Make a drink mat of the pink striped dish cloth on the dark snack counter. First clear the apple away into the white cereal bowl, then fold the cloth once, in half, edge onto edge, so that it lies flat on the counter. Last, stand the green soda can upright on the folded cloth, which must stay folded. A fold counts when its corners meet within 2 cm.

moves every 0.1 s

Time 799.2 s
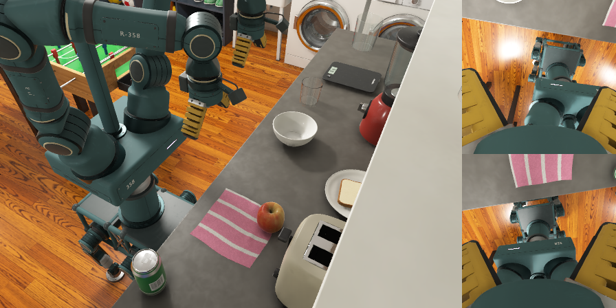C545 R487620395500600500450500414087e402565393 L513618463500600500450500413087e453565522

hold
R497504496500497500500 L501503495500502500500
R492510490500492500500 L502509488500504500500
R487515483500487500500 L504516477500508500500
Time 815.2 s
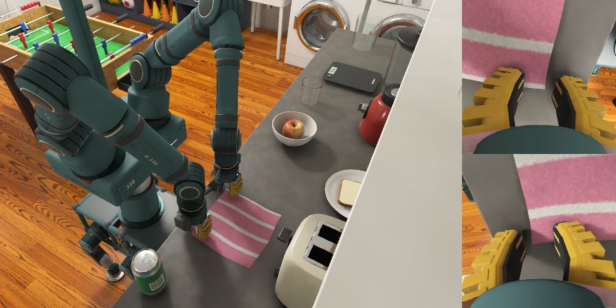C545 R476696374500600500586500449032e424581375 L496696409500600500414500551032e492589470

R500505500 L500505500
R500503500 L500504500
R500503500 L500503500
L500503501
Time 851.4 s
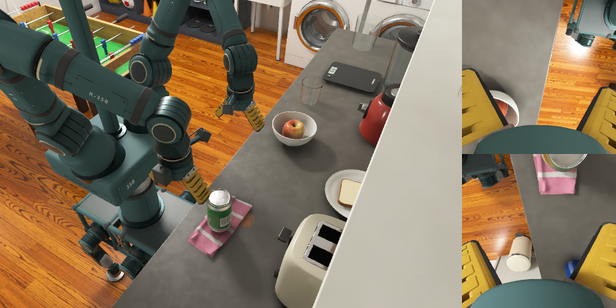C545 R471648370500600500586500449087e395567386 L506654436500600500414500551087e473569505

hold
hold
hold
hold
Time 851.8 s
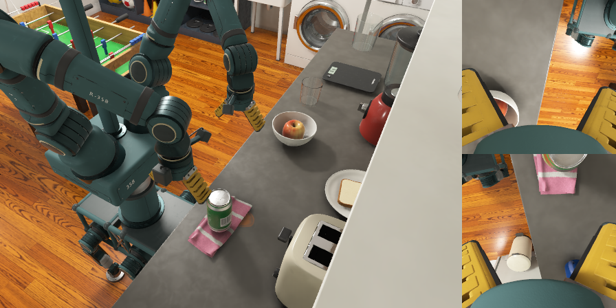C545 R471648370500600500586500449087e395567386 L506654436500600500414500551087e473569505

hold
hold
hold
hold
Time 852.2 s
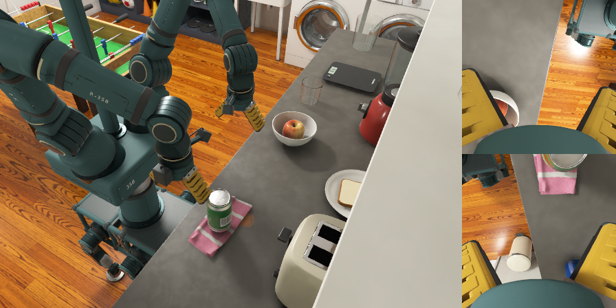C545 R471648370500600500586500449087e395567386 L506654436500600500414500551087e473569505

done
